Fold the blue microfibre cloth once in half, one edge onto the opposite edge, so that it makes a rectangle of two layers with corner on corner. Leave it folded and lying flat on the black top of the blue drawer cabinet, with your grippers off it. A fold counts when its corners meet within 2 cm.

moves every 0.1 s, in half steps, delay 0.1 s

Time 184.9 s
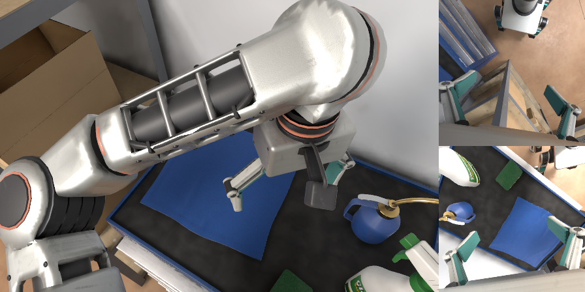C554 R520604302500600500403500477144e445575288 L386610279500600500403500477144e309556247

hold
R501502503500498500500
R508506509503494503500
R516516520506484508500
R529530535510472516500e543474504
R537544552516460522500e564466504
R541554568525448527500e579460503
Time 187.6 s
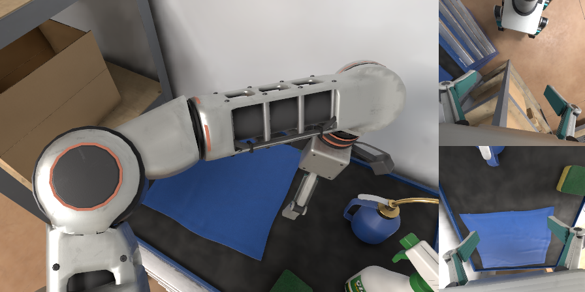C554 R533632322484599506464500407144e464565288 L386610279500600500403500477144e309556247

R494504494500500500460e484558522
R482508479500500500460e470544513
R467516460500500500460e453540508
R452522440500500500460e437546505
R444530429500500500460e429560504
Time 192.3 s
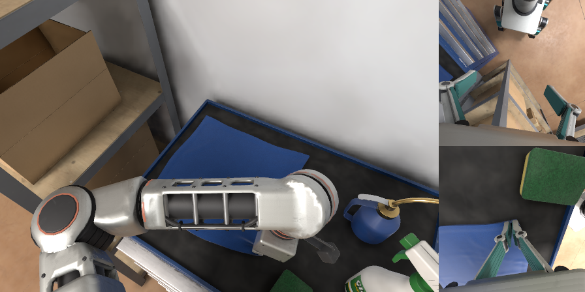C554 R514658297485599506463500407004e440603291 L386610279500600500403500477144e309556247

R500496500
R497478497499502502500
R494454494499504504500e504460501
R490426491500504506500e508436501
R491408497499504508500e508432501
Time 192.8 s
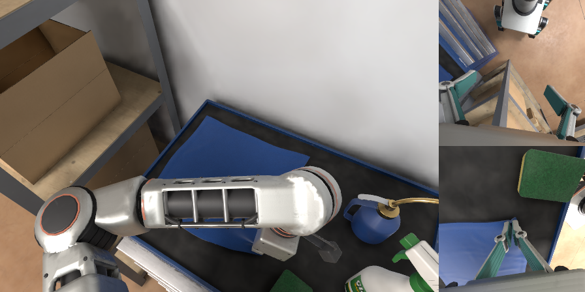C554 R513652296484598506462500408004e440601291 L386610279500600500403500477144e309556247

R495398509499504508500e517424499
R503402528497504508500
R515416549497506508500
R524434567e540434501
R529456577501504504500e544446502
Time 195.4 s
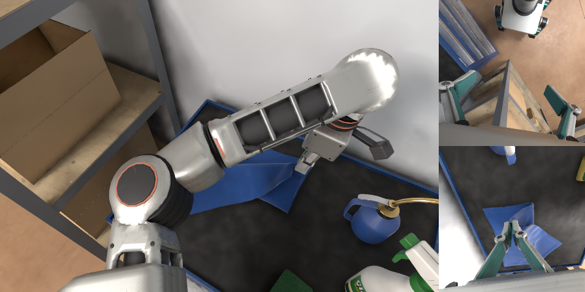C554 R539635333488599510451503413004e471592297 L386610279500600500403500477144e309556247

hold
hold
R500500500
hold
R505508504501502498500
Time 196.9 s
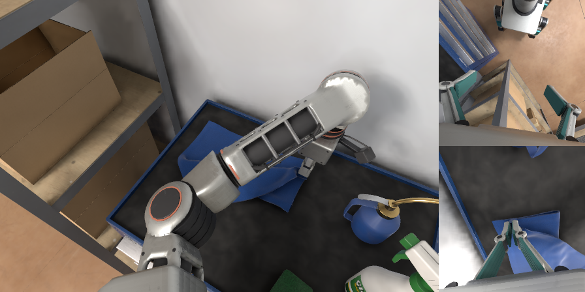C554 R546654342498600507447504416004e478614297 L386610279500600500403500477144e309556247

hold
hold
hold
R500500500500500500540
hold
hold
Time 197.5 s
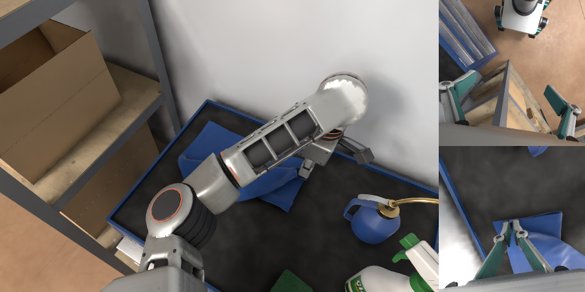C554 R546654342498600507446504416025e478615297 L386610279500600500403500477144e309556247

hold
hold
hold
Re493484502
R501500498e484462503
Re477434505
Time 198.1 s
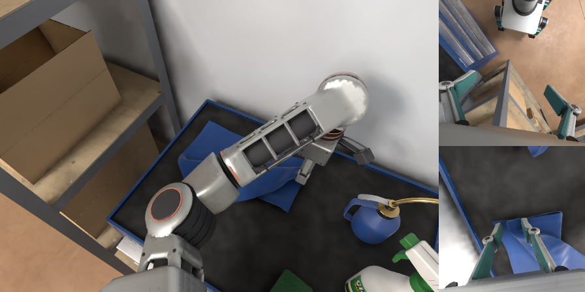C554 R546655342498600507446504416044e477612297 L386610279500600500403500477144e309556247

Re476422503
Re479412499
Re486412497
Re490406492
Re495406490
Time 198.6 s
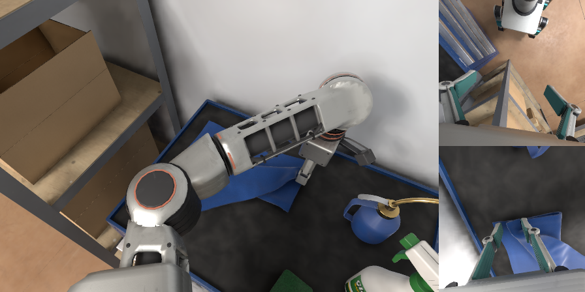C554 R546655341497600507446504416044e474595297 L386610279500600500403500477144e309556248

Re503408484
Re513400479
R499498502e521394473
Re528410473
Re533416469
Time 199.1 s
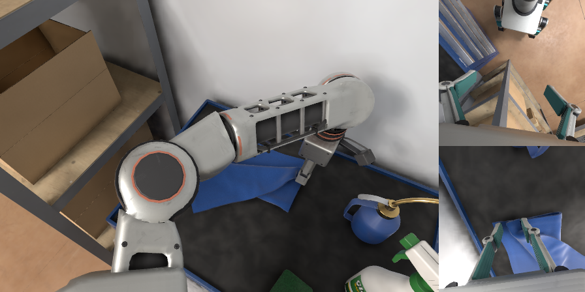C554 R546655341498600507446504416044e477576293 L386610279500600500403500477144e309556247

Re539422466
R497496501500498500500e543430466
R494476500501492503500e542438468
R484452499501484509500e532444466
R463432492502476513500e514440465
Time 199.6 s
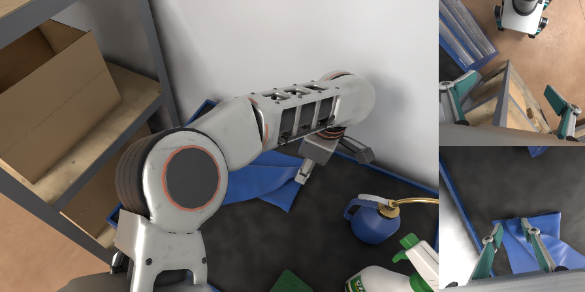C554 R545652341496600507449504414044e485562286 L386610279500600500403500477144e309556247

R435424485501472517500e495436463
R408430478502470520500e477432461
R391442474502468520500e467434460
R379460471501468522500e460442462
R375472469499468521500e459450463
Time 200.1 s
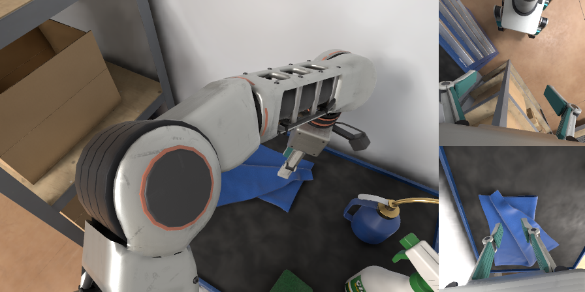C554 R527638337482598507468501405044e480548278 L386610279500600500403500477144e309556248

R373484469499468521500e465456465
R372492468499468521500e475456462
R372500468499468521500e485458461
R372508468499468521500e488464467
R373516469501468522500e478478478
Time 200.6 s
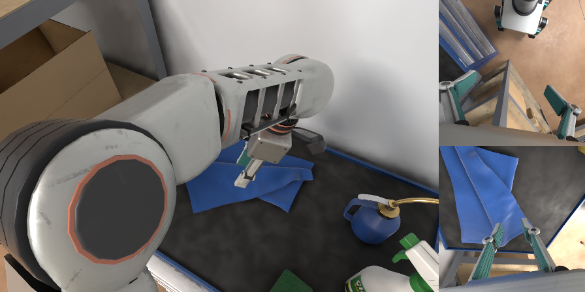C554 R501637331468595501491498400044e474539270 L386610279500600500403500477144e309556247

R376522467501468522500
R389528472502468520500
R404534477500470519500e477508507
R432536482501474517500e484518518
R453536489499480515500
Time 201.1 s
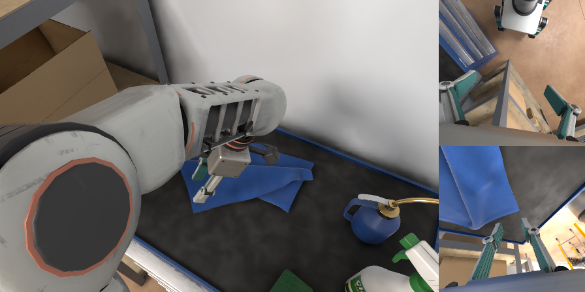C554 R479643325456590494513499401044e469538270 L386610279500600500403500477144e309556247

R475526494501486511500
hold
hold
hold
hold
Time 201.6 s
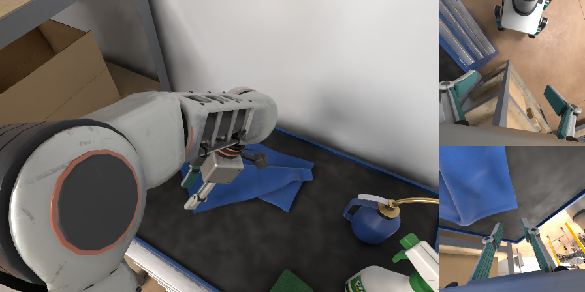C554 R476646324452587491519500402044e470540272 L386610279500600500403500477144e309556247

R501522503500500500488
R501544504e489528526
R500560506
R500560506
R499550504
R500536500
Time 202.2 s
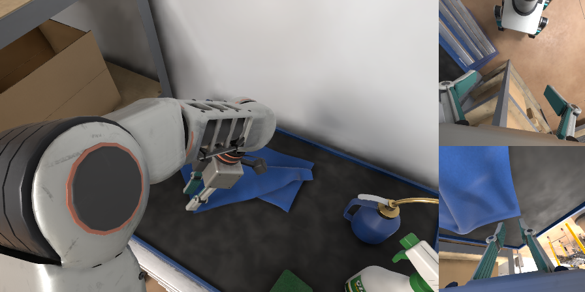C554 R476655325452587491519500402032e469547277 L386610279500600500403500477144e309556247

R500522500
hold
R500510500499500497500
hold
hold
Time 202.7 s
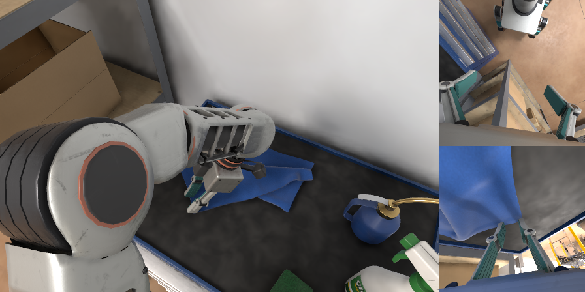C554 R476657326452587491519501402032e468547278 L386610279500600500403500477144e309556248

hold
R500510500498500499490
R500508500498500499490
R500506500498500499490
R501504498498500499490
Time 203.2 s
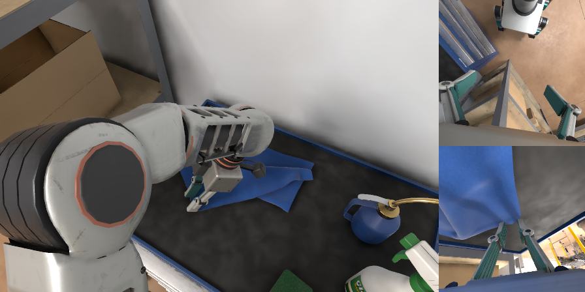C554 R476658326453588491519500402022e468548278 L386610279500600500403500477144e309556248

R501504496500500500490
R501504498500500500494
R501504498500500500494
hold
hold
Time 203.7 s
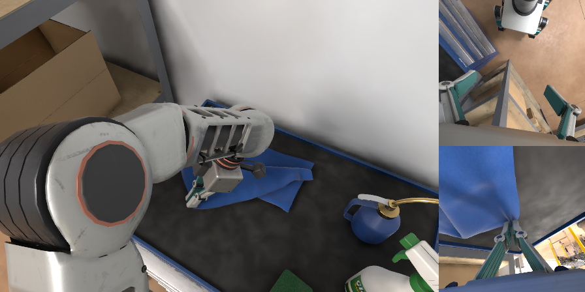C554 R476658326452587491519501402004e468548278 L386610279500600500403500477144e309556247

R501504498
hold
R501506498
hold
hold
hold
R501504498498500499500
hold
R501506498
hold
hold
hold
R501504498
hold
hold
R501506498
hold
R501504498
hold
hold
R501506498
hold
hold
R501504498
hold
hold
hold
R501506498
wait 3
R501504498
hold
R501506498
hold
hold
R501504498
hold
R501506498
hold
hold
R501504498
hold
hold
R500482506501504496500e498484487
R501460517503506491500e496470475
R501434534504510487500e496462467
R502418551504510487500e495466471
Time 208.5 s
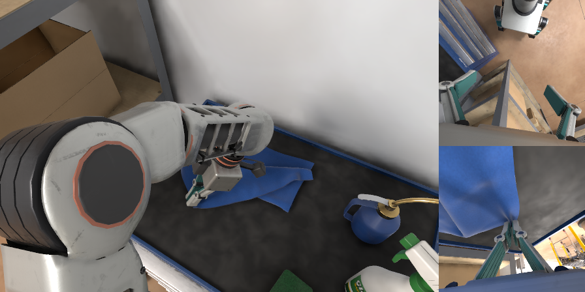C554 R476654327455589493517501401004e468544275 L386610279500600500403500477144e309556247

R504418571504510487500e497482484
R507428587504510487500e499500502
R512442597504510487500e505518516
R517456602504510487500e508532528
R520474599504510487500e507544536
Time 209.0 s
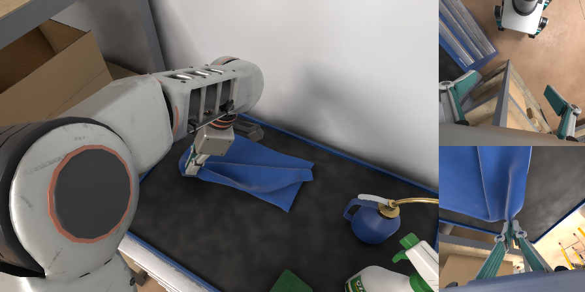C554 R477639343463593498510502401004e468544276 L386610279500600500403500477144e309556247

R522492594506510487500e504550539
R518506578506510487500e498546531
R513510561506510487500
R509508537505508491500
R504504518
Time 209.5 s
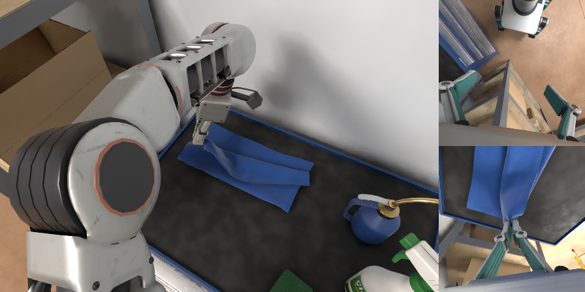C554 R481638360472596503504504400004e468554282 L386610279500600500403500477144e309556247

hold
R501502503503502499500
hold
R500500500
hold
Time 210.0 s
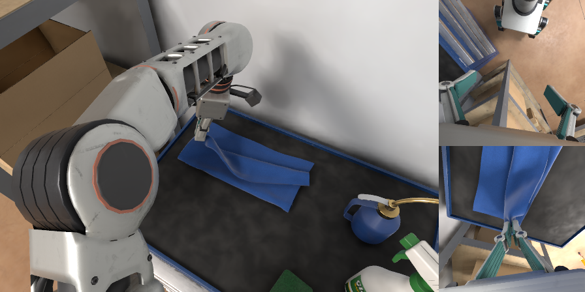C554 R481639361474596505502506400004e467554282 L386610279500600500403500477144e309556247

R501504509501500498500
R502512526502504494500e503518511
R504524546503506492500e501540523
R505538563503508491500e494568538
R505550567506508489500e482582542
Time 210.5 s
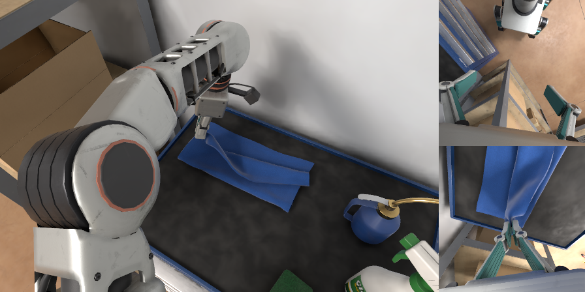C554 R482641366477597506500507400004e467559286 L386610279500600500403500477144e309556247

R501560561506508489500e470588539
R497558547506508489500e461578527
R495552534506508489500e461564521
R495538522505506491500e465544511
R498522512504504493500
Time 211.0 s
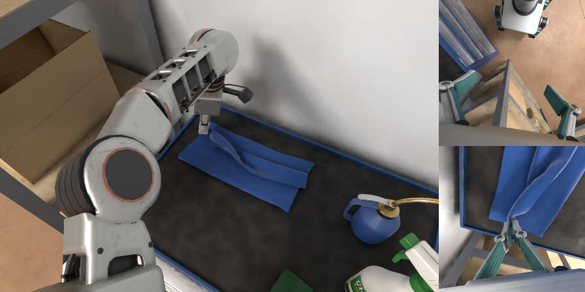C554 R482652376485598510495509401004e461575292 L386610279500600500403500477144e309556247

R498510506503502497500
hold
hold
hold
hold
